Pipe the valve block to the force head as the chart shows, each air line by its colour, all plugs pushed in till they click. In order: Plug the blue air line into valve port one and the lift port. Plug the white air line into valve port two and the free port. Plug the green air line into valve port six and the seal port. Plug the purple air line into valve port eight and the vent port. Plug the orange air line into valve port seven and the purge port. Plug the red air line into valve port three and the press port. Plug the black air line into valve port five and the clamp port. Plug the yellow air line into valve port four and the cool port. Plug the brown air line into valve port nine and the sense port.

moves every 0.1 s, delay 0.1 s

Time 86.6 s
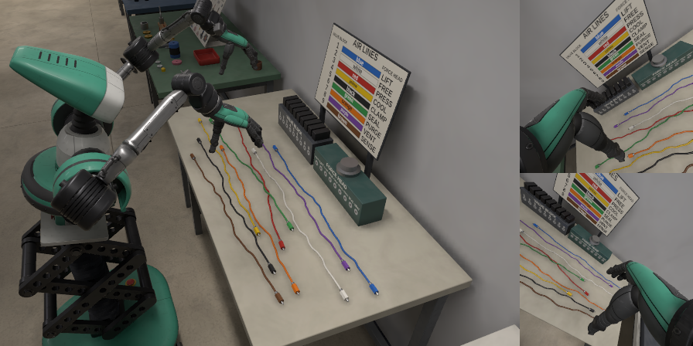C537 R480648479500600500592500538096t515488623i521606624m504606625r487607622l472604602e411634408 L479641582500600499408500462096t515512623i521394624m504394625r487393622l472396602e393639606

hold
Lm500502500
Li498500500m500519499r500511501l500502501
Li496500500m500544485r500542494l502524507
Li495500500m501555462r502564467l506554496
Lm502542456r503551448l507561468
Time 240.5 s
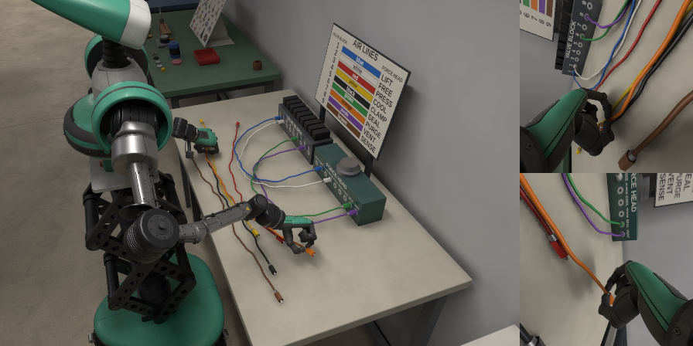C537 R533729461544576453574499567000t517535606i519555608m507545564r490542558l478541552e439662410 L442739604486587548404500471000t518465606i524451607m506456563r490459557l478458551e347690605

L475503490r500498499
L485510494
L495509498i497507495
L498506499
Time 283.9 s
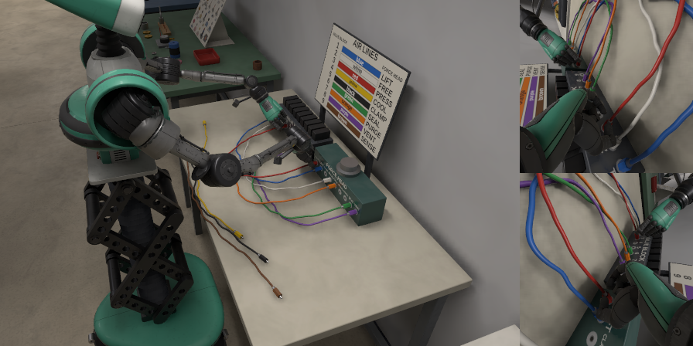C537 R544727569556582509464514592011t518529606i518565607m506544574r490541564l479539559e469676484 L515728635549581530463488592011t518471606i518435608m507457574r490461564l478461558e405665631

R478486488508508504500r500500502 L466491492492488492500r500499501l501500502e449498519
R473488481510510503500 L460495491493484493500r500499501
R474494470508512502500 L458499491496482495500r500499501
R478500460504513501500 L457502492499482497500
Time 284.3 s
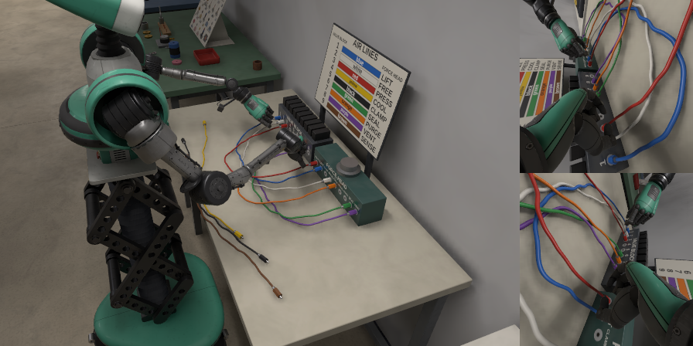C537 R534722561554583512477501597011t518529606i518565607m506544574r490541566l479539559e460684470 L500725632550579535444499583011t518471606i518435608m507457574r490460566l479461559e384663638

R482503455501514500500 L458503491500482498500
R483504453500514499500 L459503491501481498500
R482504453500514499500 L460503493501480499500
R482504453499514499500 L459503495501480499500
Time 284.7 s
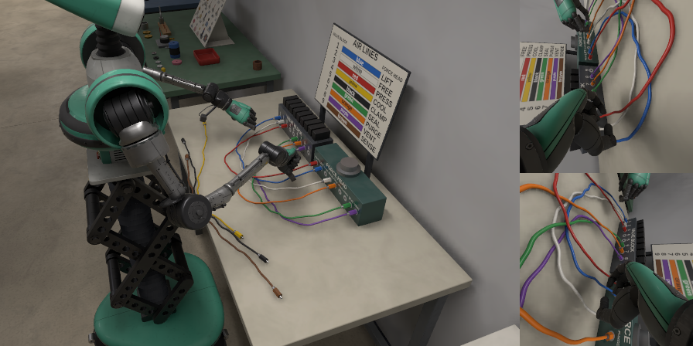C537 R526724541556583503496499600011t518529606i518565607m506544574r490541566l479539559e447688453 L482727629541578548424500565011t518471606i518435608m507457574r490460566l479461559e366664636

R483504454499514499500e463504472 L459504496502480499500
R483504453499514499500 L459504496502479499500
R483505453499514499500 L459504497502479500500
R483504453499514499500 L459504497503479500500
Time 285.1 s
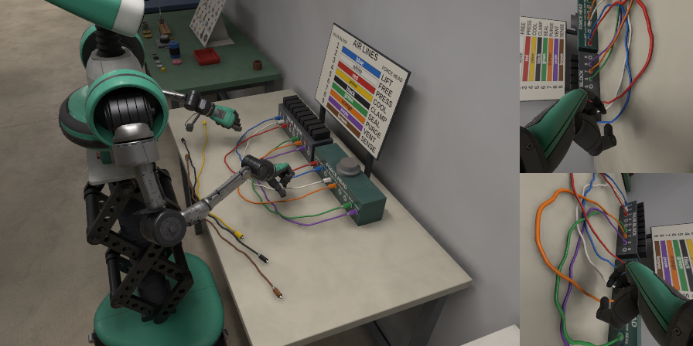C537 R519725521556582491516499599011t518529606i518565607m506544574r490541566l479539559e432688441 L465728627528576559409501541011t518471606i518435608m507457574r490460566l479460559e349672622

R483505453499514499500 L458505496503479500500
R483505453499515499500e457494486 L458505495503479500500
R483505453499515499500e456493490 L458505495502479501500
R483504453499514499500e457491491 L458505496501480501500e476504443
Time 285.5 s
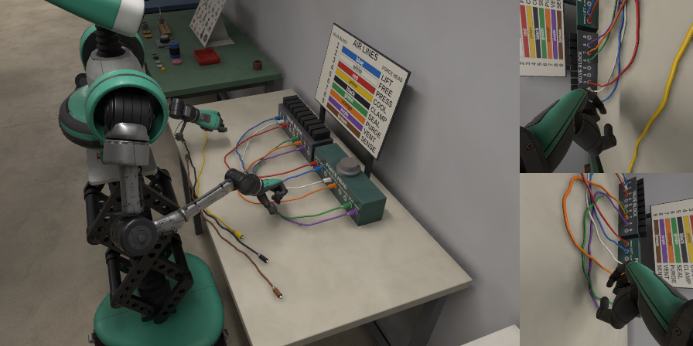C537 R512727502554582480536499593011t518529606i518565607m506544574r490541566l479539559e415685434 L447729625510574566401501514011t518471606i518435608m507457574r490460566l479461559e335676601

R483505453499514500500 L458506496499480501500e479499447
R483505453499514500500 L459505495497480501500
R483505452500515501500 L462505495494481501500
R483505453501514503500 L464505496491482500500
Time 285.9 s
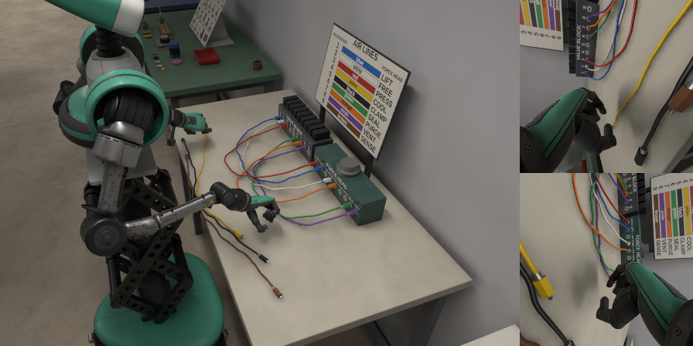C537 R505729482549582470553499585011t518529606i518565607m506544574r490541566l479539559e399679430 L429731623492577563401501486011t518471606i518435608m507457574r490460566l479461559e327674582

R484504457502513504500 L468504496490484499500
R486503462502512504500 L472503496490487498500
R489503470502509504500 L479503497492490498500
R493502480502506503500 L486502499494493498500
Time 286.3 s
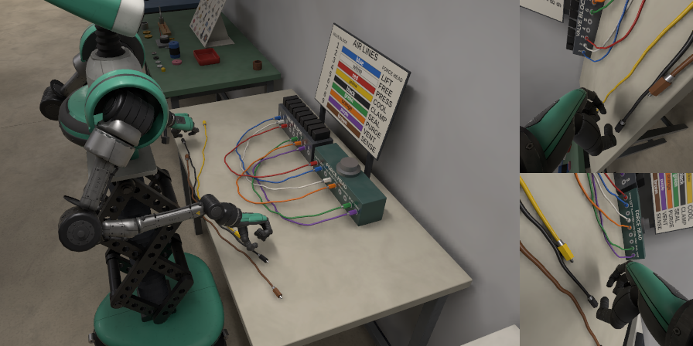C537 R499730465539586466566499575011t518529606i518565607m506544574r490541566l479539559e390673428 L417733621483585550405501468011t518471606i518435608m507457574r490460566l479461559e322668573

R497501490 L493501500497496500500
hold
L500500500
hold
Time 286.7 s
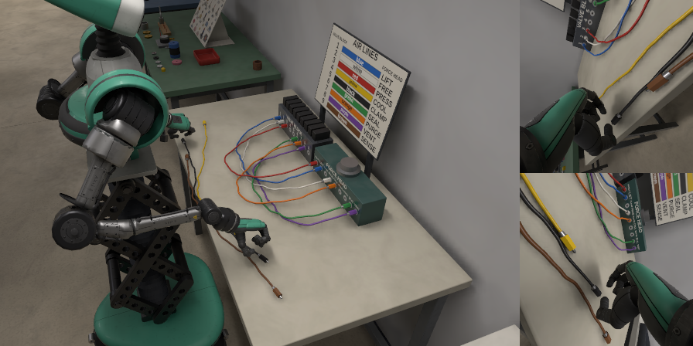C537 R498731463537587466568499573011t518529606i518565607m506544574r490541566l479539559e389672427 L415733621482587547407500464011t518471606i518435608m507457574r490460566l479460559e321667572

hold
R500503501497501498500t500501500 L501502499502500500500t500499500i500501500e501501503
R501506503495501496500t500503499i500497499m500500499r500500499l500500499 L502505499504500501500t500496499i500504499m500500498r500500499l500500499e503504504
R502509505493501493500t500501500i500499500m500500501r500499500l501500500 L503508500507500503500t500499500i500501500m499500500r499500500l500501500e506508504
R503512506491502492500t500503499i500497499m500500499r500500499l500500499 L504509500509499504500t500497499i500503499m500500499r500500499l500500499e509511499
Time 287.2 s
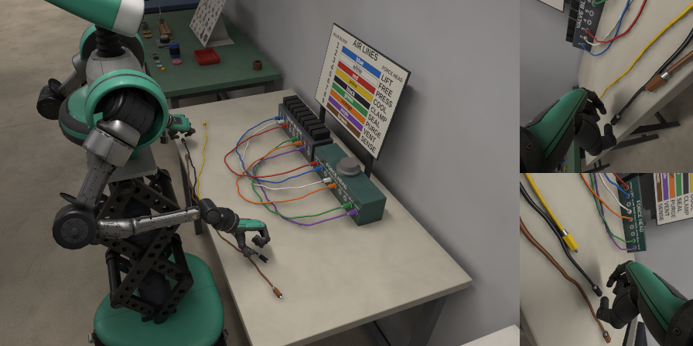C537 R498732463540583462569500572009t518530606i518564607m506544573r490541565l479539559e386676433 L415734621481584550407500464008t518469606i518437607m507457573r490460565l479460559e322669573

R503513506492502492500t500500501i500499501m500500501r500500501l500500501 L504510500509499504500t500501501i500499501m500500501r500500501l500500501e511512497
R502513505494501494500t500501500i500498500r501500500l501500500e495509522 L504511499508499503500e510511499
R503511505496500497500t500500501i500500501r500500501l500500501e502506509 L504511499506500502500e508509504
R505509506e506505503 L503511499504500501500e506506507
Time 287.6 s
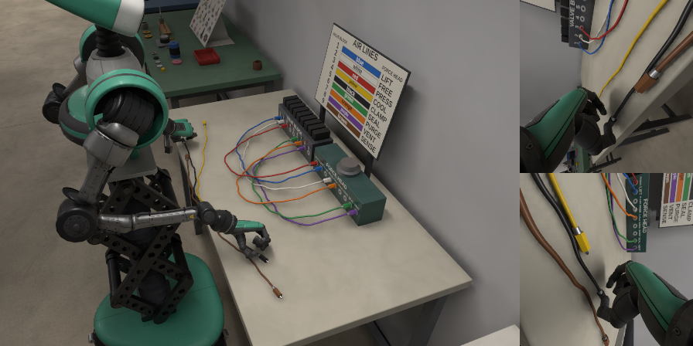C537 R500737465547575453571501571007t518531606i518562607m507544574r490540566l479539559e384680443 L417738621476577560407500463008t518470606i518436608m506457574r490460566l479461560e326673573

R505508504e506505502 L501512500502500501500
R502508502e503503502 L500510501
R500506500 L499507500
L499504499i500499500
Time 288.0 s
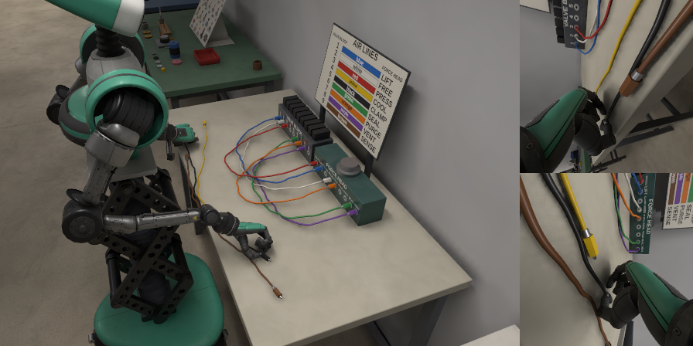C537 R502740467548574452571500571007t517531606i518562607m507544574r490540566l478539560e386682444 L417742621475574562407500463008t517470606i518437608m506457574r490460566l479461560e328674574

Rt500499500
hold
Ri500501501
Lt502501501
hold
Lt502502501i500500501
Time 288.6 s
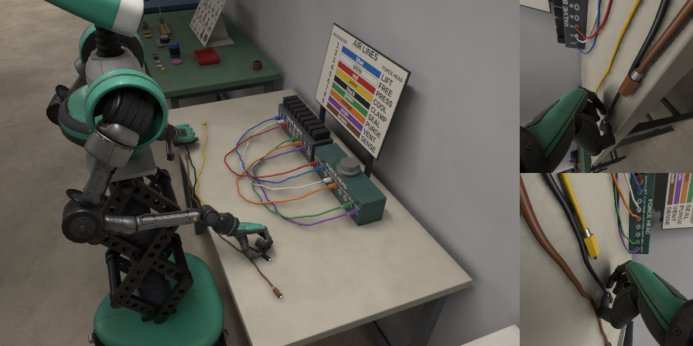C537 R502740467548574453570500571007t517531606i518562607m507544574r490540566l478539560e386682444 L417742621476575562407501463008t517469606i518436607m506457574r490460566l479461560e328674574

R499503500500499501500t500502500i500498501 Lt501498501i500502501
R498502500500495501500t500504500i500496501 L499502499t501496501i500504501
R497500499500492501500 L499500498
R497500498500494501500t500504500i500495500 Li501505500
Ri501495500 Lt501498500i501505500
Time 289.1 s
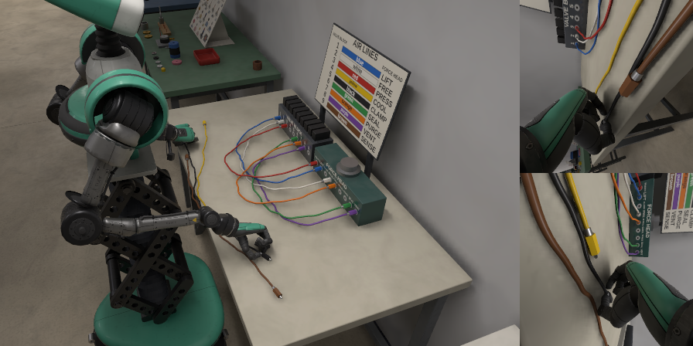C537 R501740467551574456565500576002t517534606i518559608m507544574r490540566l478539560e387679437 L417742621475575562407500463004t517466607i518439608m506457574r490460566l479461560e327674574

Ri501495500 Li501505500
Rt500497500i500499500 Lt500498500i500505500
Rt500501498i500497498m500500499r500500499l501500499 Lt500498500i500505500
Rt501505497i501495497m500500497r500500497l501500497 Lt500502500i500501500
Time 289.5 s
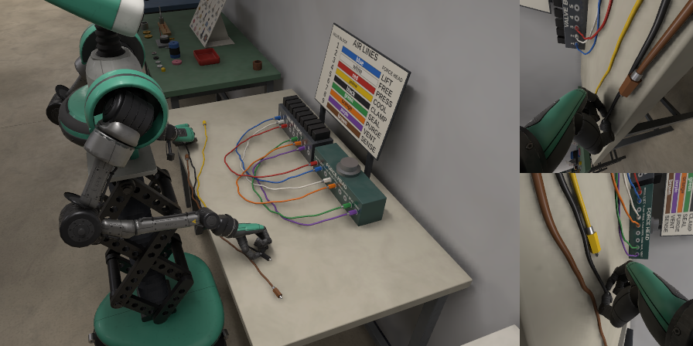C537 R501740467551575457565500576001t517534606i519557608m507544574r490540566l478539560e387678436 L417742621476575562407500463000t517465607i519444608m506457574r490460566l479461560e327674574

Rt501507496i501493496 Lt501498498i501504498m500500499r500500499l500500499
Rt501506497m500500497r500500497l501500497 Lt501494496i501507496m500500497r500500497l500500497
Rt501508497i502492496m500500497r500500497l501500497 Lt501491496i501508496l501500497
R500499500t501504499i501495498m500500497 L500499500m500500497r500500497
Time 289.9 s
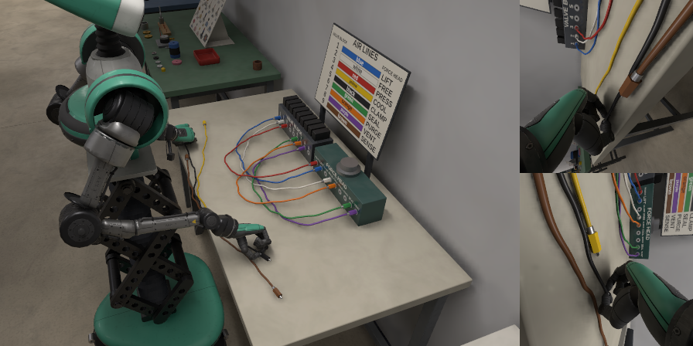C537 R501740467551575457565501576000t517535606i519556607m507544571r490540563l479539556e387678436 L417742621475575562407500463000t517465606i519445608m507457572r490460564l478461558e327674574

R502493501i501496498m500500497r500500497l500500498 L502490500i502508496m500500497r500500497l501499498
R504486502t500505498i500495498m500500497r500501497l500500498 L507480501500502500500t501493496i501507496m500500497l501500498
R509480505500499500500t500504498i500496498m500500497l500501498 L516477502499506499500t501495498i501505498m500500497r500500497l500500498
R515478509500497501500m500500497r500501498 L525478504499511499500t501496498m500500497r500500497l500500498
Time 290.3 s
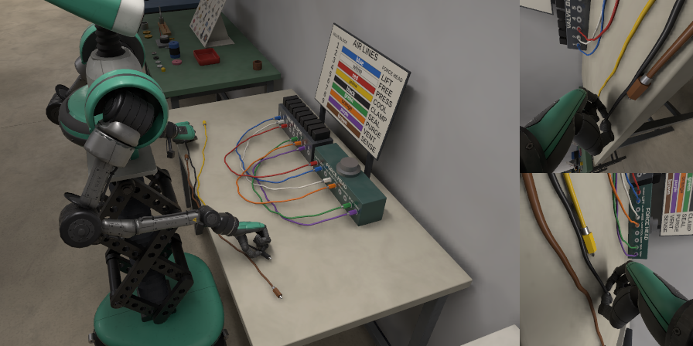C537 R502736467551575457564501576000t518535606i519556608m507544567r490541559l479539554e389678435 L419737621477575562406500465000t517465607i519445608m507457568r490460561l479460555e327674576

R524481514500492502500m500501498r500501499l500501499 L531483506499515499500i501504498m500500497l500500498
R531486518501489502500l500501499 L535487506499517499500m500499498r500499498l500499498
R535489520501487502500i501495498r500501499 L536490505498518499500t501494497i501505497m500499498
R535489523501486502500t500505498i501495497 L536491504498519499500i501506497m500499498r500499499l500499499
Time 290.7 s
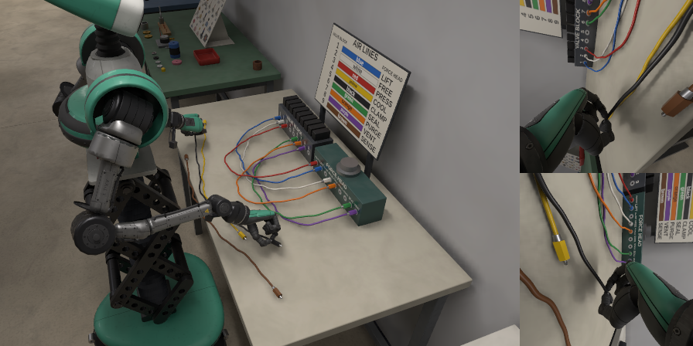C537 R512729474554576463555502584000t518535606i519556608m507545564r490542558l479541552e406678426 L433730623491576564401501486000t518465607i519445608m507456565r490459558l479460553e331676590

R532490525501486503500t500506497i501494496m500500499r499501499l500501499 L536493504498519499500t501493496i501507496r499499498l500499499
R529492528501485503500t501507497i502493496r499501499 L537494503498519499500t500492496e521497547
R526494532500485502500t501508496 L538495501498519499500t501491495i502508495m500500499r500499499l500499499
R522496535500485502500t501509496i501492495m500500499r500501499 L538496499498519499500r500499499
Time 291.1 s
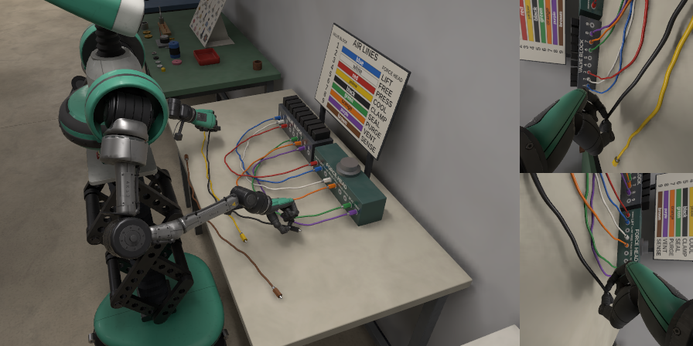C537 R525726485558578475536504593000t517535606i519556608m507545564r490543557l478542551e428675422 L449727625509577563401502513000t517465607i519445608m507455563r490458557l478458552e339676608

R517498538501486502500i501491495 L538498498498519499500t501491495i501509495
R513499540501486501500 L538499497498519499500t501491496r500499499
R510500542500486501500 L538500496498519500500
R509501543500486501500 L539500495498519500500
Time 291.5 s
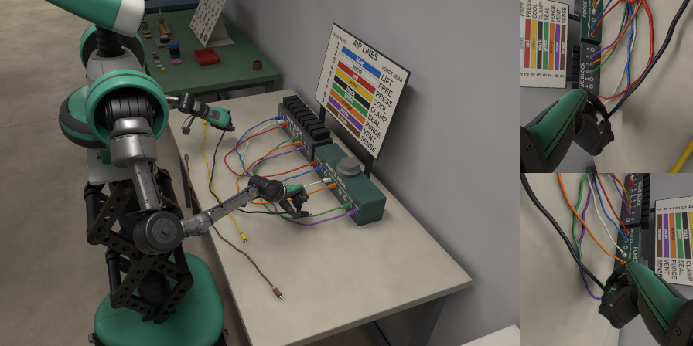C537 R532725502560579486517505598000t517535607i520555608m507545563r490543556l478542551e443675427 L466727624526578556408503539000t517464606i519446608m507455563r490457556l478458551e353673623

R509501543500486501500 L539501495498519499500
R508501543501486501500 L539501495499519499500
R508501543501486501500 L539501495499519499500
R508501542500487501500 L539501494498519500500
